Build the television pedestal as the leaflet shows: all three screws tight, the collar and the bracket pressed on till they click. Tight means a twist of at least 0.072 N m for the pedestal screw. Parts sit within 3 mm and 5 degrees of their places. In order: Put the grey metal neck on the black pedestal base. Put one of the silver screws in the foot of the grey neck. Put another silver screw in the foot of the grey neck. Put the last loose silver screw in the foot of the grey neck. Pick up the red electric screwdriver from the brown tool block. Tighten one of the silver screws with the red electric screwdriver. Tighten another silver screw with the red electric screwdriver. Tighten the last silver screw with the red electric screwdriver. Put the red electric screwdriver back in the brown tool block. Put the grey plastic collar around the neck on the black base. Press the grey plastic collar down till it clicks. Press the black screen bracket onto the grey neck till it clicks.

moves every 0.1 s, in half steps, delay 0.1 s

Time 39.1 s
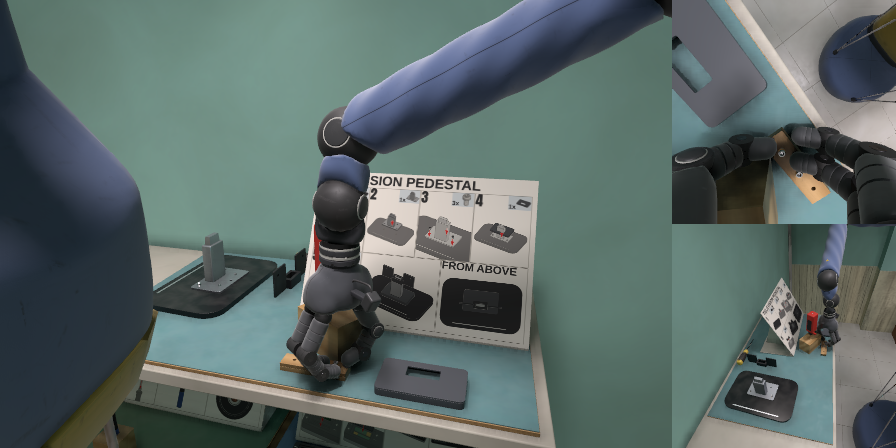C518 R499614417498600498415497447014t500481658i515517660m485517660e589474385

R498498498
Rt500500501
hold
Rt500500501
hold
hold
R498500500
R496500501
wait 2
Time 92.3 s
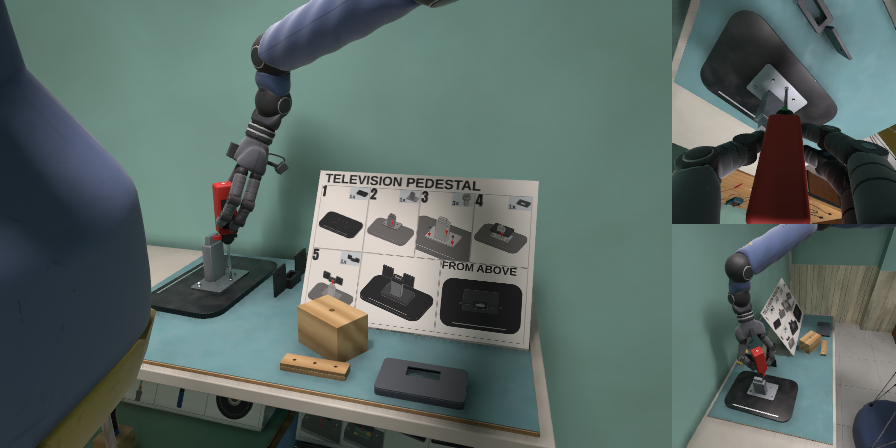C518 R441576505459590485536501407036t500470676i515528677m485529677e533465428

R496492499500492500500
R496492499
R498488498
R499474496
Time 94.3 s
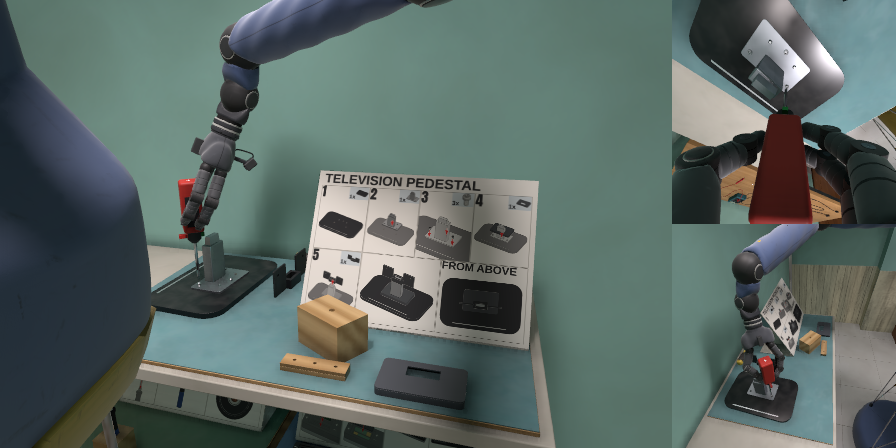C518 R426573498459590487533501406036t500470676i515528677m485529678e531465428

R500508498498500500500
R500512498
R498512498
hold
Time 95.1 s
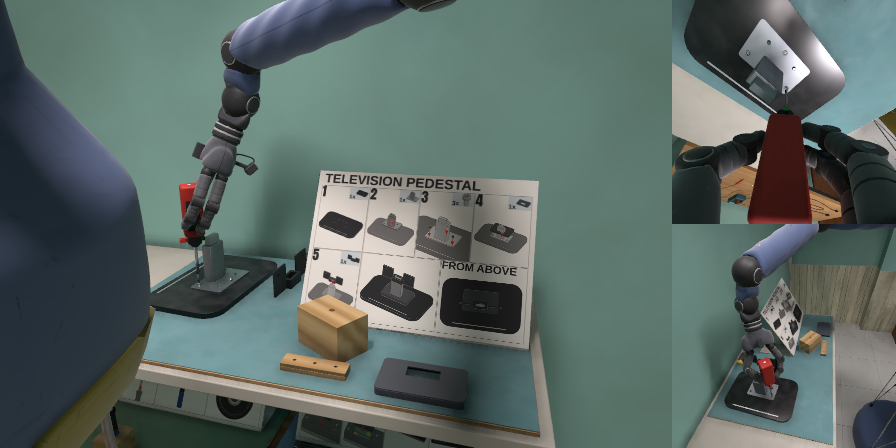C518 R426575498459590486533500406036t500470676i515528677m485529677e530467429

hold
R498506498
hold
hold
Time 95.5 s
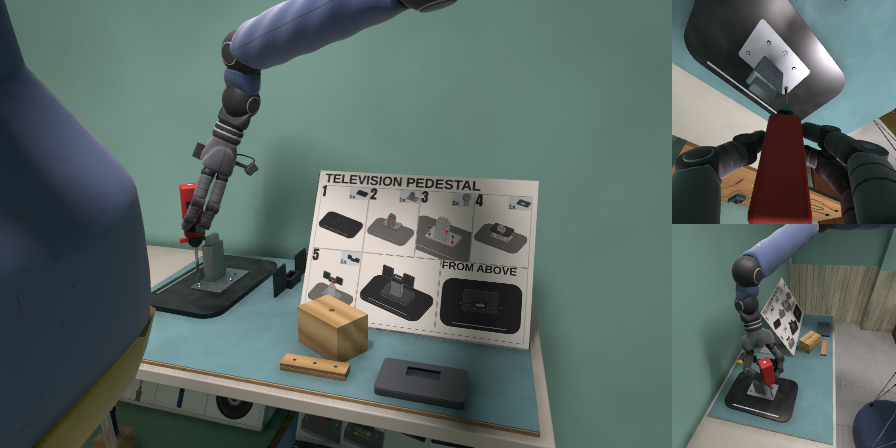C518 R426575498459590486533500406036t500470676i515528677m485529677e530467429

R499504496
hold
R499506496
hold
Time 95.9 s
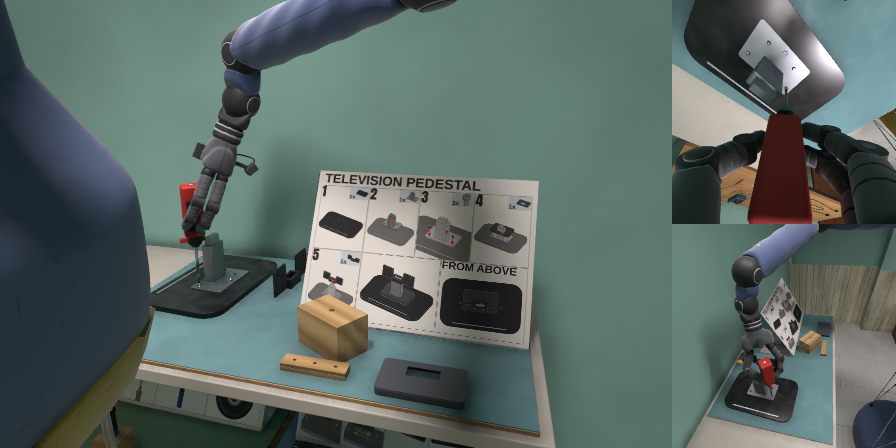C518 R426575498459590486533500406036t500470676i515528677m485529677e530467429

hold
hold
R497506496
hold
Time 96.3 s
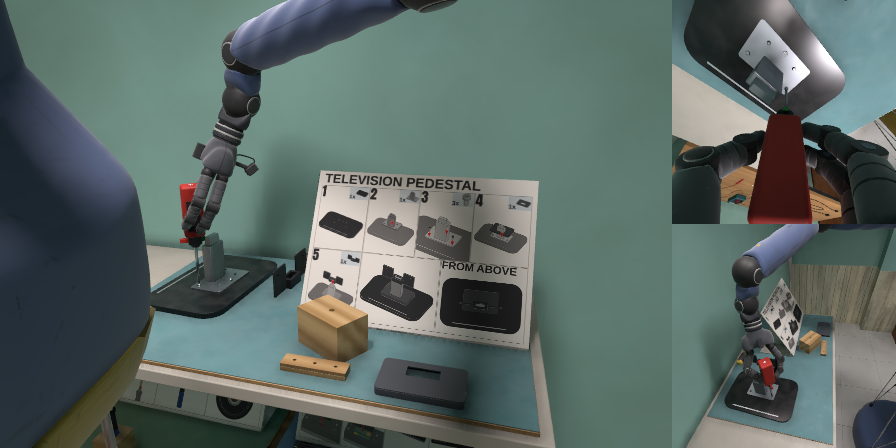C518 R426575498459590486533500406036t500470676i515528677m485529677e530467429

hold
hold
hold
hold
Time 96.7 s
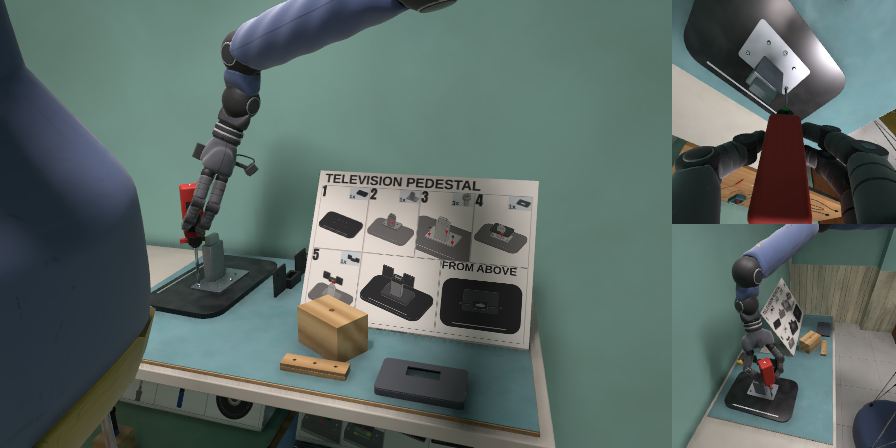C518 R426575498459590486533500406036t500470676i515528677m485529677e530467429

hold
hold
hold
hold
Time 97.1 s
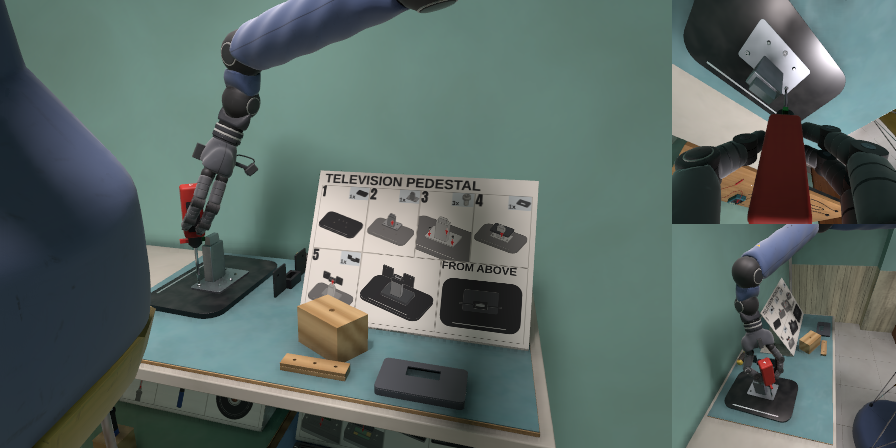C518 R426575498459590486533500406036t500470676i515528677m485529677e530467429

R499504496
hold
hold
hold
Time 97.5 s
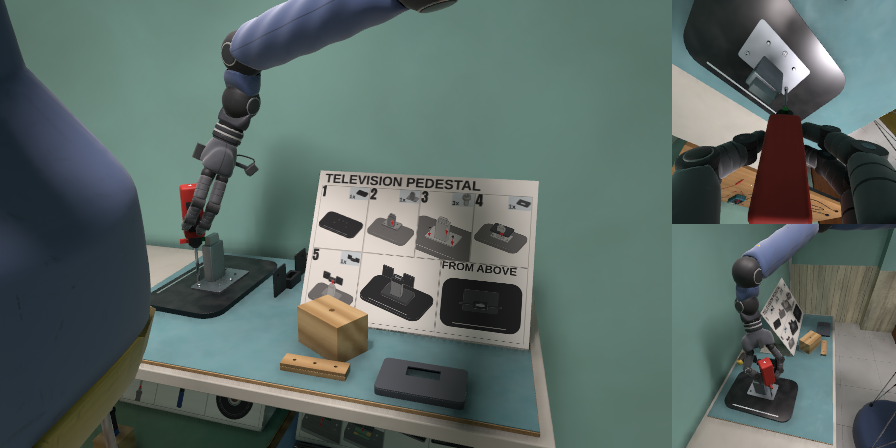C518 R426576498459590486533500406036t500470676i515528677m485529677e530467429

R500504498
hold
hold
hold
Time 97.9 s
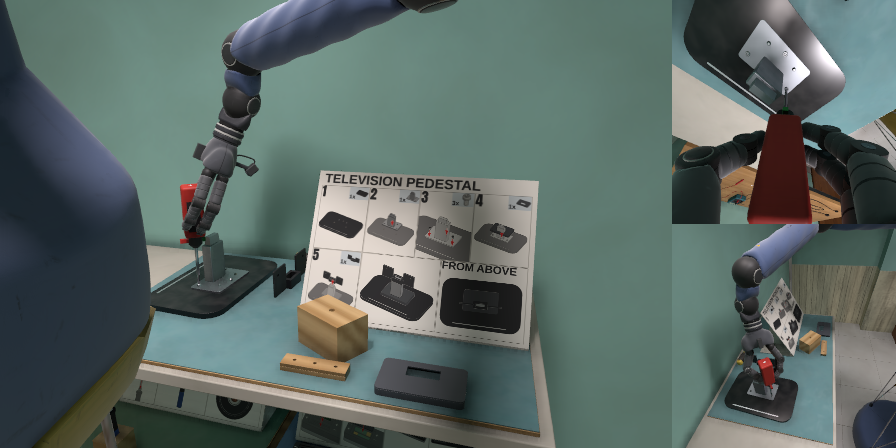C518 R426576498459590486533500406036t500470676i515528677m485529677e530467429

hold
hold
hold
hold
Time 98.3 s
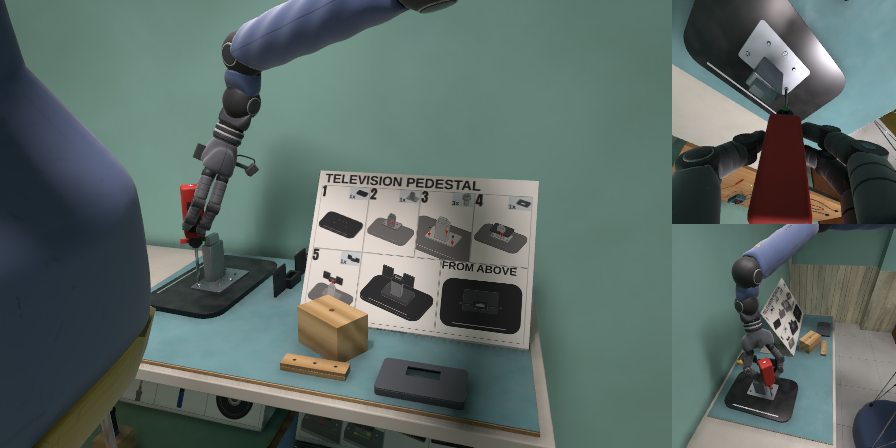C518 R426576498459590486533500406036t500470676i515528677m485529677e530467429

R499504496
hold
hold
R497504496
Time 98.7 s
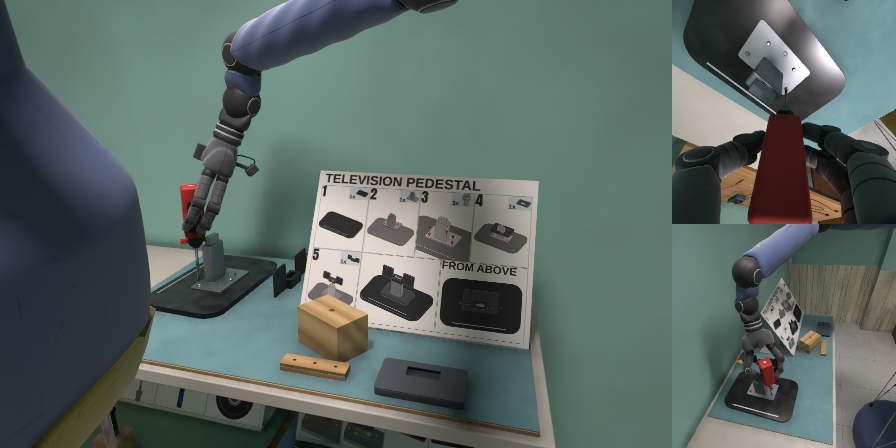C518 R426576498459590486533500406036t500470676i515528677m485529677e530467429

hold
hold
R497504496
hold
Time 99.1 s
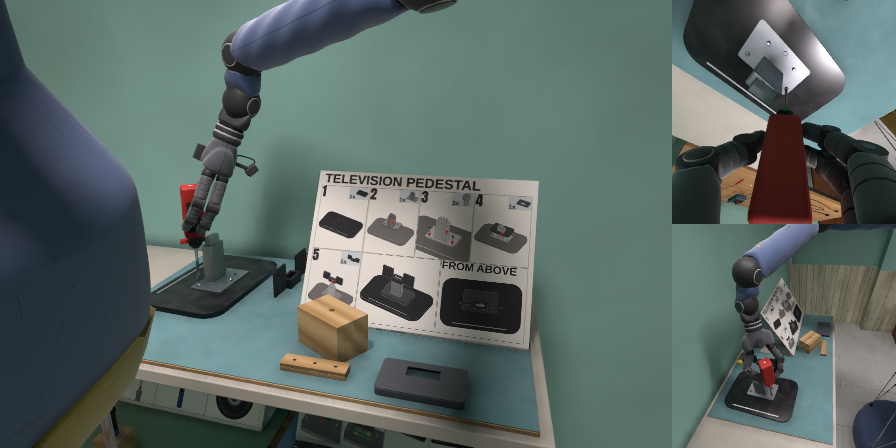C518 R426576498459590486533500406036t500470676i515528677m485529677e530468429

hold
hold
hold
hold
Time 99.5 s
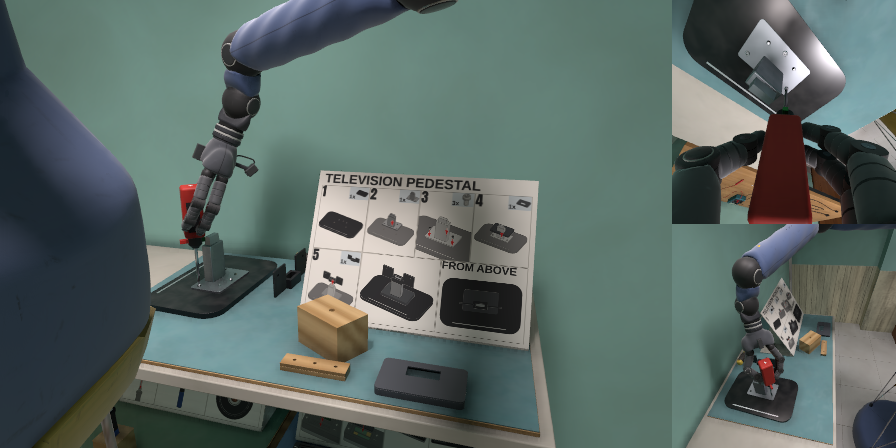C518 R426576498459590486533500406036t500470676i515528677m485529677e530468429

hold
hold
R500506498
hold
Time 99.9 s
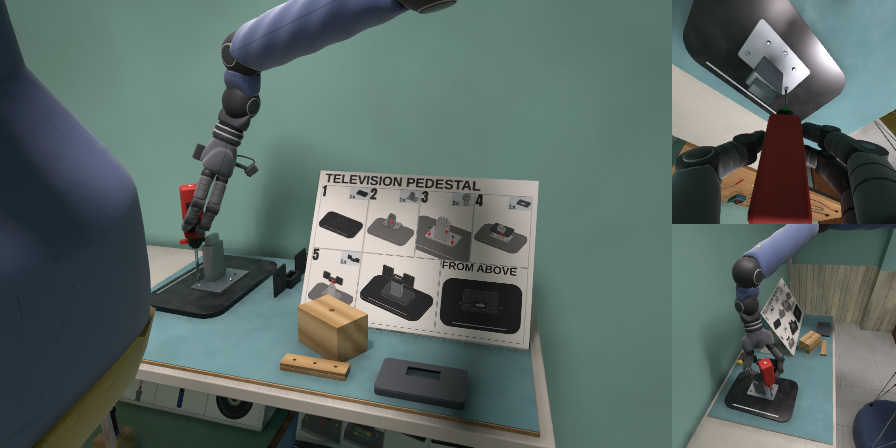C518 R426576498459590486533500406036t500470676i515528677m485529677e530468429

R499504496
hold
R497506496
hold
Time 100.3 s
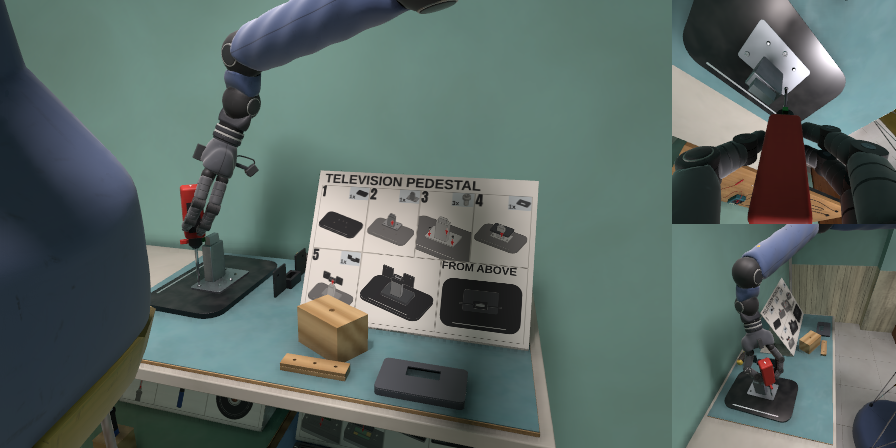C518 R426576498459590486533500406036t500470676i515528677m485529677e530468429

hold
R500504498
hold
R498504498
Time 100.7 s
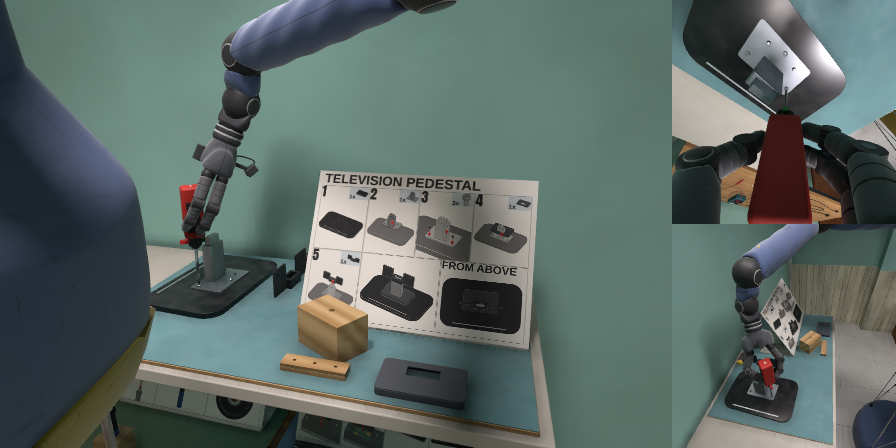C518 R426576498459590486533500406036t500470676i515528677m485529677e530468429

hold
R497506496
R499506494
hold
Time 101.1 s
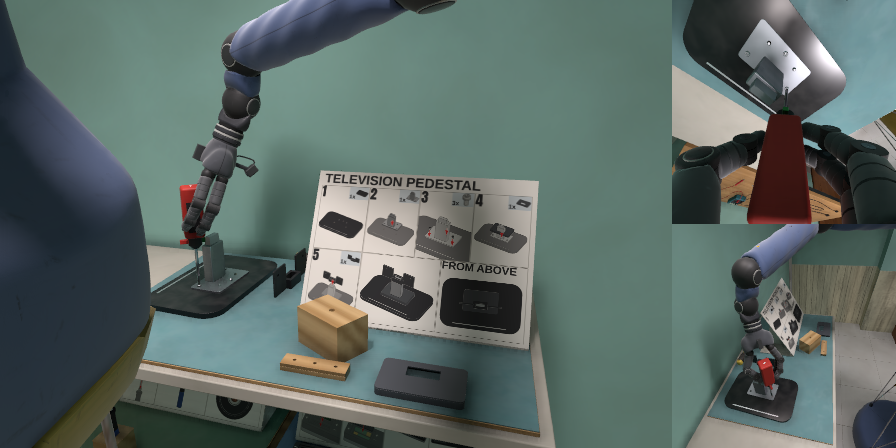C518 R426576498459590486533500406036t500470676i515528677m485529677e530468429

hold
hold
R498506498
hold
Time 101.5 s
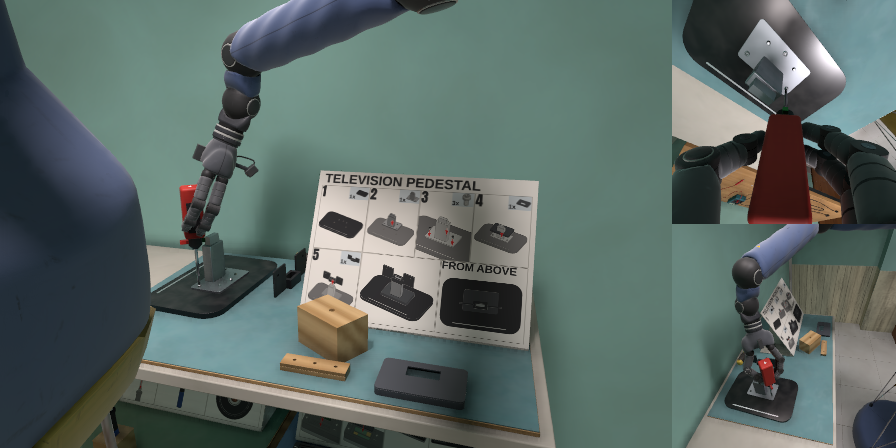C518 R426576498459590486533500406036t500470676i515528677m485529677e530468429

hold
hold
hold
R499504496
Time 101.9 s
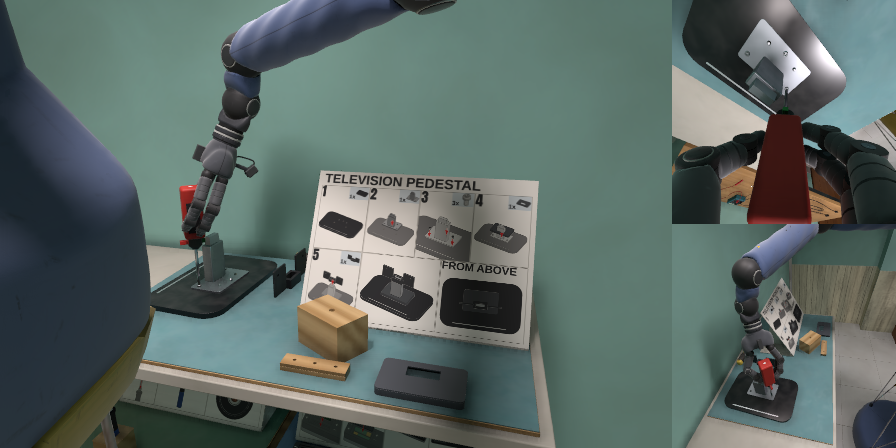C518 R426576498459590486533500406036t500470676i515528677m485529677e530468429

hold
hold
hold
hold
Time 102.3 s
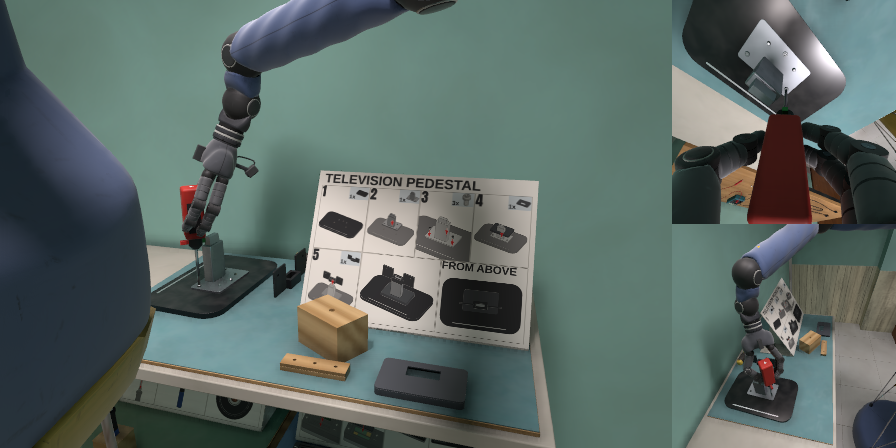C518 R426576498459590486534500406036t500470676i515528677m485529677e530468429

hold
Rt500525490i500482495
hold
hold
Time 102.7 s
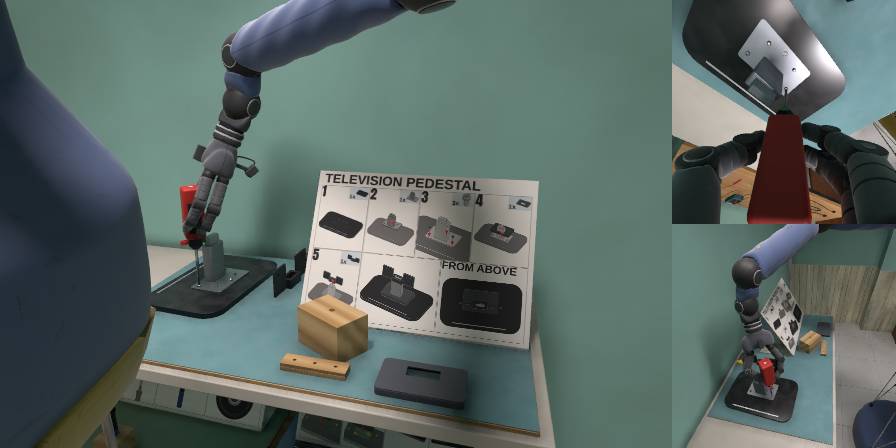C518 R426576498459590485535501406036t500470676i515528677m485529677e530468429

hold
hold
R497498496
R497494496
R498492498500498500500
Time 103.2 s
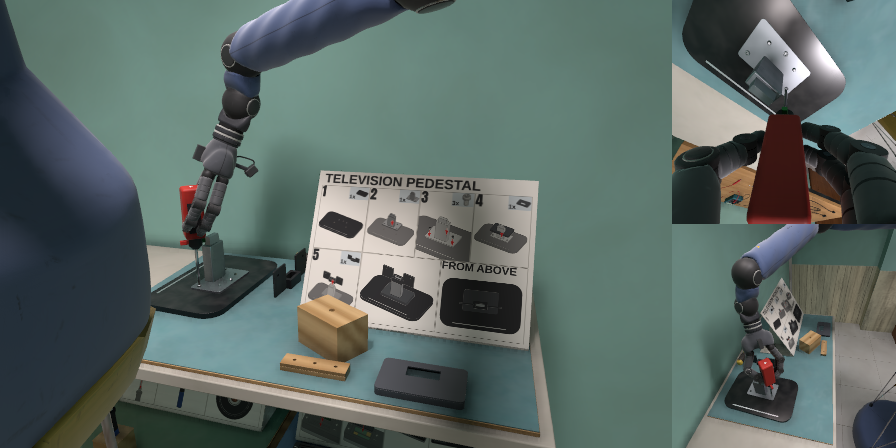C518 R426576498459590485535500406036t500470676i515528677m485529677e530467429

R498490498500492500500
R498488498
R497486496
R501472496502502500500
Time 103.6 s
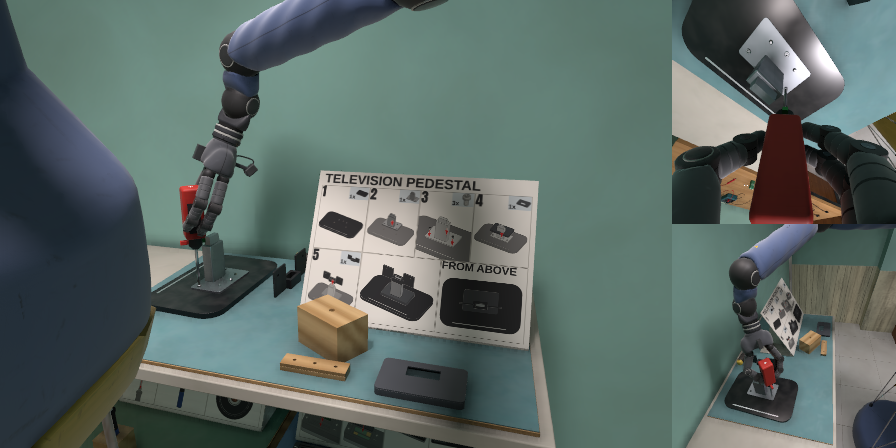C518 R426576497460590483539500408036t500470676i515528678m485529678e528466429

R509458491
R533458475500498500500
R556480455500494500500
R571488447500494500500
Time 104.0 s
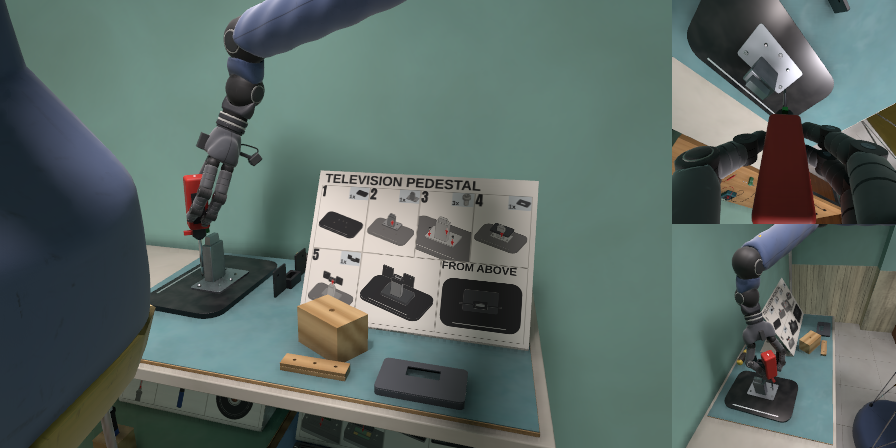C518 R433570492460590484540501408036t500471676i515529678m485529678e537462426

R576484444500492500500e567478463
R578480440498492500500e569474461
R579478435498492498500e572482457
R579478433498494498500e570484453
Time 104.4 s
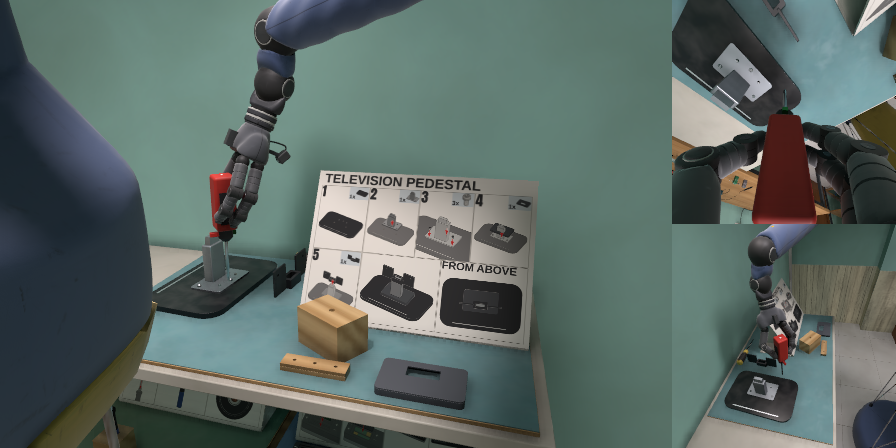C518 R450566480461590482545501411036t500471676i515529678m485529678e554457416

R579478431498494500500
R581472435500494500500
R583482435498492498500
R581480433498492498500
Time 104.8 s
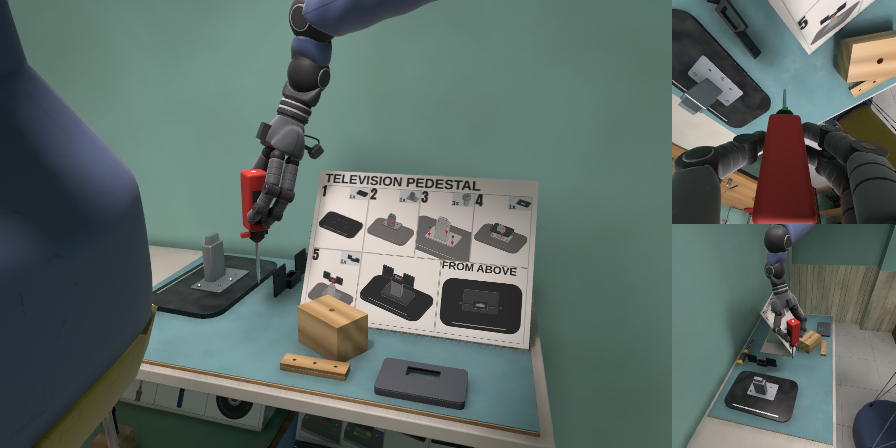C518 R468562466462591481549501413036t500471676i515529678m485529678e571454403

R577476432498494500500
R574476428498492500500
R572480426498490498500e552482440
R570484431500488498500e548480440
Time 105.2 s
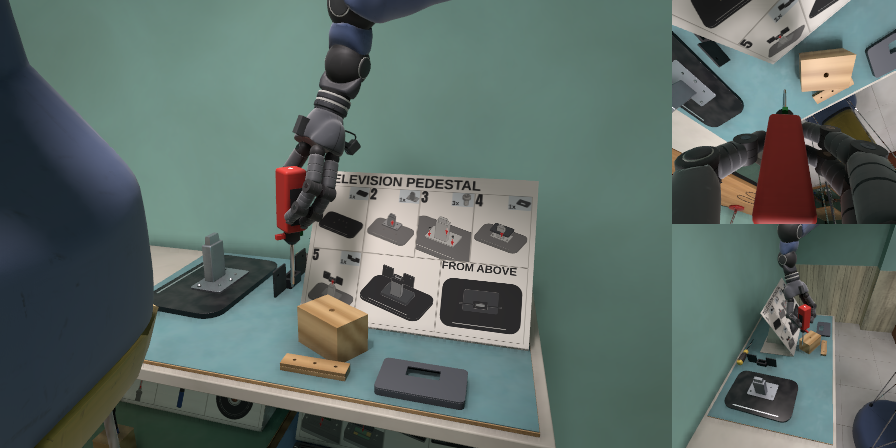C518 R485558450463591478553501415036t500471676i515529678m485529678e585451388

R567488435500486498500
R553498451498488498500
R534510471498492498500
R514510488t500524491i500480493
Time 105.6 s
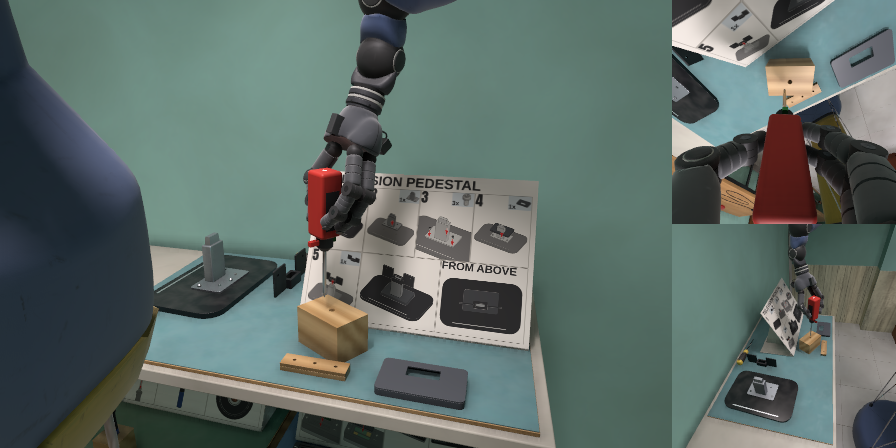C518 R497559440466591476560501420036t500471676i515529678m485529678e593450379

R501504496
R498500498
R498498498
hold
